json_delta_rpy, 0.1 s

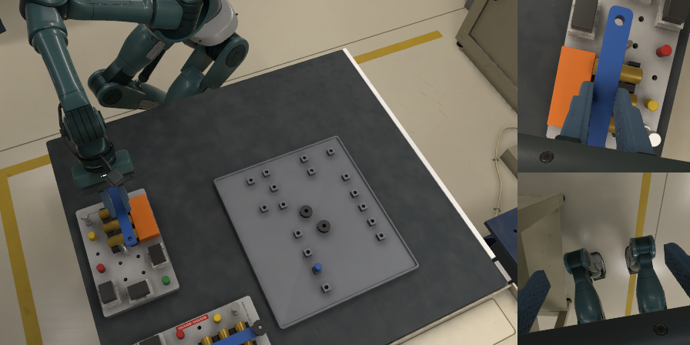R 416 -29 228, 0 0 -100, 0 -100 0, 110. L 430 534 117, 10 38 -92, 96 -27 -1, 21. Base. Camera 516 1039 1034, -35 -37 -86, -77 63 4

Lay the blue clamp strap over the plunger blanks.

{"left": {"position": {"x": 5.2, "y": -3.6, "z": -5.7}, "grip": 0.00}}
